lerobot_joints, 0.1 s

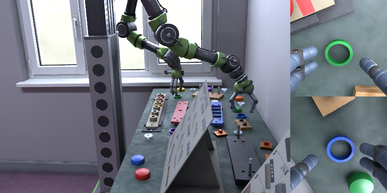R joints -16 18 50 -33 -37 -128, 592 -114 43, 0 0 -100, -97 26 0, 60, tips 0 -39 145, 12 38 147, -12 38 146. L joints -25 -28 98 -42 -75 -77, 261 214 43, 0 0 -100, 43 90 0, 60, tips 0 39 145, 12 -38 146, -12 -38 146. Torso joints 767. Base. Camera 333 -1551 557, -15 94 -29, 99 14 -5
{"right_j1.pos": -15.7, "right_j2.pos": 18.3, "right_j3.pos": 50.5, "right_j4.pos": -32.8, "right_j5.pos": -37.5, "right_j6.pos": -128.4, "right_grip.pos": 48, "right_thumb_x.pos": 0.0, "right_thumb_y.pos": -39.3, "right_thumb_z.pos": 145.1, "right_index_x.pos": 11.5, "right_index_y.pos": 37.7, "right_index_z.pos": 146.6, "right_middle_x.pos": -11.5, "right_middle_y.pos": 37.9, "right_middle_z.pos": 146.5, "left_j1.pos": -25.3, "left_j2.pos": -28.0, "left_j3.pos": 97.8, "left_j4.pos": -41.8, "left_j5.pos": -74.7, "left_j6.pos": -76.6, "left_grip.pos": 48, "left_thumb_x.pos": 0.0, "left_thumb_y.pos": 39.3, "left_thumb_z.pos": 145.5, "left_index_x.pos": 11.5, "left_index_y.pos": -38.0, "left_index_z.pos": 146.3, "left_middle_x.pos": -11.5, "left_middle_y.pos": -37.6, "left_middle_z.pos": 146.5, "t1.pos": 767.4, "forward.pos": 0.0, "left.pos": 0.0, "turn_left.pos": 0.0}

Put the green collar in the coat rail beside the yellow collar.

{"right_j1.pos": -15.8, "right_j2.pos": 18.5, "right_j3.pos": 49.8, "right_j4.pos": -33.2, "right_j5.pos": -37.1, "right_j6.pos": -128.0, "right_grip.pos": 48, "right_thumb_x.pos": 0.0, "right_thumb_y.pos": -39.5, "right_thumb_z.pos": 145.2, "right_index_x.pos": 11.5, "right_index_y.pos": 38.5, "right_index_z.pos": 146.6, "right_middle_x.pos": -11.5, "right_middle_y.pos": 38.8, "right_middle_z.pos": 146.5, "left_j1.pos": -25.4, "left_j2.pos": -28.0, "left_j3.pos": 97.8, "left_j4.pos": -41.8, "left_j5.pos": -74.7, "left_j6.pos": -76.6, "left_grip.pos": 48, "left_thumb_x.pos": 0.0, "left_thumb_y.pos": 39.6, "left_thumb_z.pos": 145.5, "left_index_x.pos": 11.5, "left_index_y.pos": -38.9, "left_index_z.pos": 146.4, "left_middle_x.pos": -11.5, "left_middle_y.pos": -37.9, "left_middle_z.pos": 146.5, "t1.pos": 767.3, "forward.pos": 0.0, "left.pos": 0.0, "turn_left.pos": 0.0}
